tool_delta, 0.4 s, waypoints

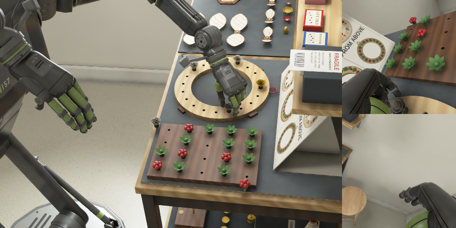R -273 718 803, 0 100 0, 90 0 -43, 96, tips 15 -12 123, 21 106 124, 4 106 125, -13 107 122, -28 104 102. L 67 1174 1276, 2 100 -4, -55 5 83, 26, tips 15 -18 124, 16 -76 125, 7 -43 69, -10 -41 60, -22 -40 55. Base. Camera 1217, -6 68 73, 100 9 0

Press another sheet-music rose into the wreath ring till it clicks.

R499500500500500500500 L499500497500500500503t500502500i500498500m500500505r501502504l501501504 B500500500
